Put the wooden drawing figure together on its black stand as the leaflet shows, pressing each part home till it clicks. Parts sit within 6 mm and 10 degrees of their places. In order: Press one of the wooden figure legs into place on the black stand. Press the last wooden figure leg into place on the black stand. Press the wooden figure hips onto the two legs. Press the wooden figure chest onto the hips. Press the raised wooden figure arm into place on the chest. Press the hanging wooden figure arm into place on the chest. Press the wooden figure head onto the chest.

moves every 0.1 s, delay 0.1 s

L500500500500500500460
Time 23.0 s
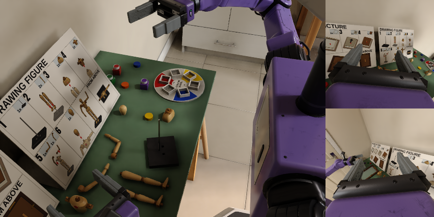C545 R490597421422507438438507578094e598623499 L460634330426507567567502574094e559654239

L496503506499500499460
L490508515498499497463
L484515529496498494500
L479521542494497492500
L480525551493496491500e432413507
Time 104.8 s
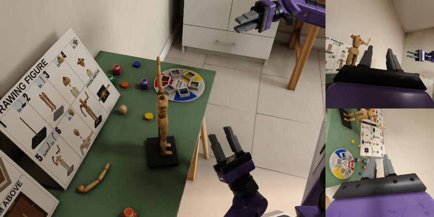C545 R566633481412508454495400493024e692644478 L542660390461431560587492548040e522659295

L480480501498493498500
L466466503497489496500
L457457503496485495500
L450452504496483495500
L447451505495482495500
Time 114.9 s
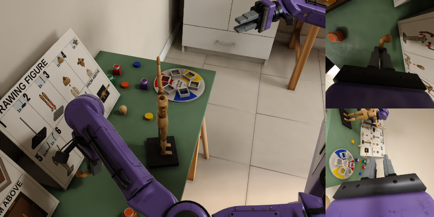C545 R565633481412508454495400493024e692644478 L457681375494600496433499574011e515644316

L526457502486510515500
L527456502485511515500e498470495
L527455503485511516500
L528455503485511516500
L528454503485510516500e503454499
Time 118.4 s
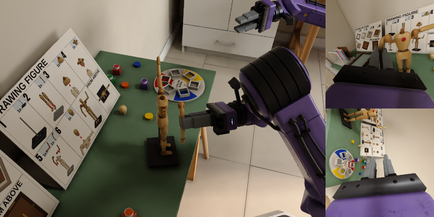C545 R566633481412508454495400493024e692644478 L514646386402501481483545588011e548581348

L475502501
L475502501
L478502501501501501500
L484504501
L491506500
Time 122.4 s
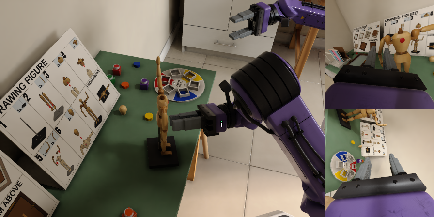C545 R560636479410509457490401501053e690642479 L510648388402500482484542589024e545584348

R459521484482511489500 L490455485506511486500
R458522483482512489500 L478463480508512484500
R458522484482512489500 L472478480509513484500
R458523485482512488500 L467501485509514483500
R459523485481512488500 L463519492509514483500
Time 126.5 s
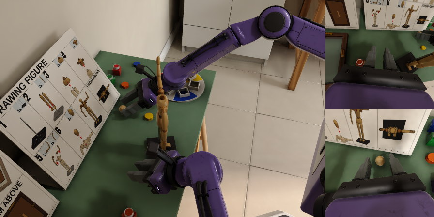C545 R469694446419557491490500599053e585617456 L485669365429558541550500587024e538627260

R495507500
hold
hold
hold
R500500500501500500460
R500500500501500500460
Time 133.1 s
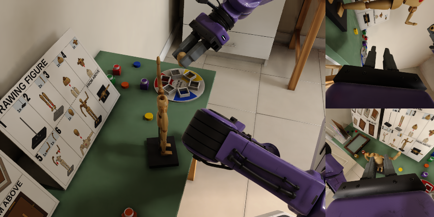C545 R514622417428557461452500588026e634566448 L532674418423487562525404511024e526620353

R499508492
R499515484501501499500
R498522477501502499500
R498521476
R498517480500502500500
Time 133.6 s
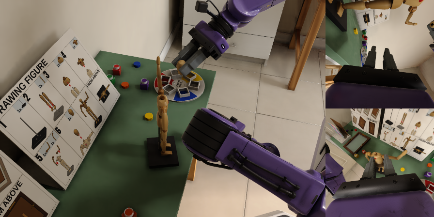C545 R513626412428558462453499588026e632566446 L532674418423486562525404511024e526620353

R499512486
R500508492
R500505495
hold
hold
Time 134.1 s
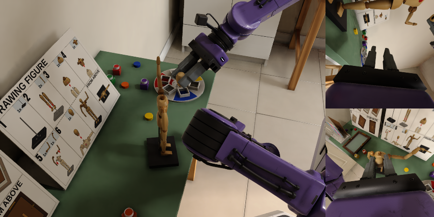C545 R513631408427558463454500589026e629566445 L532674418423486562525404511024e526620353

hold
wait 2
R493500496
R485501492
R478501489
R475501487500499500500
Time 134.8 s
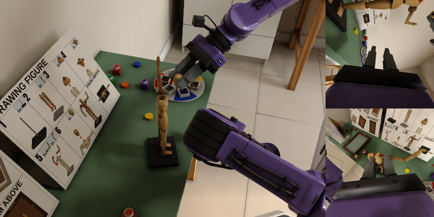C545 R510631406427558463454500589026e627567444 L532674418423486562525404511024e526620353

R476502488
R478502489500499501500
R485504492
R491506495
R496505498
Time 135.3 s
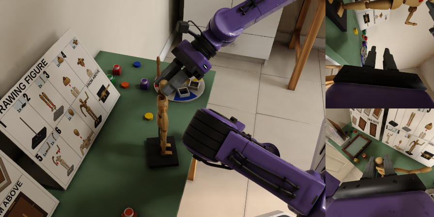C545 R502632402428558462453499588026e618569440 L532674418423487562525404511024e526620353

hold
hold
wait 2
R500501500
R500504500
R500506500
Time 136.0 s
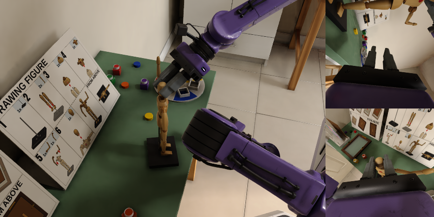C545 R501634401427557462453499588026e616570440 L532674418423486562525404511024e526620353

R500507500
R500507500
R499509499
R498510499
R498510499
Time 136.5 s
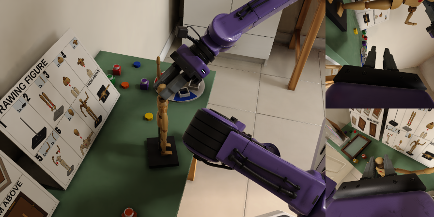C545 R501635401427557462453499588026e616570441 L532674418423486562525404511024e526620353

hold
hold
hold
R500503500
R500500500500500500500
R500499500
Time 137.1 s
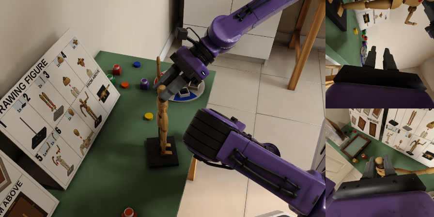C545 R501636401427557462453499588026e615571442 L532674418423486562525404511024e526620353

L500500500
hold
hold
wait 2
R500499500500500500517
hold
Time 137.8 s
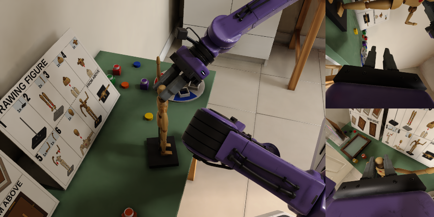C545 R501636401427557462453499588026e615571442 L532674418423487562525404511024e527620353

hold
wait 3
R508493503 L500500500500500500540
R515485507 L500500500500500500540
R522476511e528488505 L500500500500500500540
R524469512500500500538 L500500500500500500520
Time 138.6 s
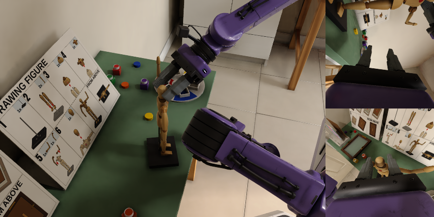C545 R502634402427557462453499588043e618570442 L532674418423487562525404511059e527620353

R519463510 L500500500
R512459507
R506461503
R503467501
R501478500
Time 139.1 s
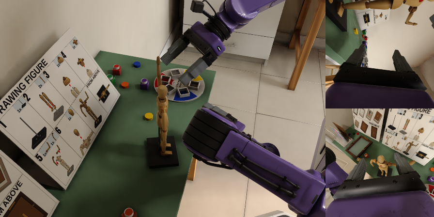C545 R509620406427557462453499589081e629564440 L532674418423487562525404511079e526620353

hold
hold
hold
hold
hold
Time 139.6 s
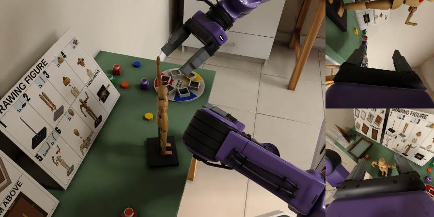C545 R510614406427557462453499589081e631563438 L532674418423487562525404511079e526620353

hold
hold
hold
hold
hold
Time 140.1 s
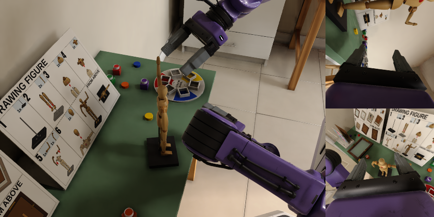C545 R510614406427557462453499588081e631563438 L532674418423487562525404511079e526620353

done
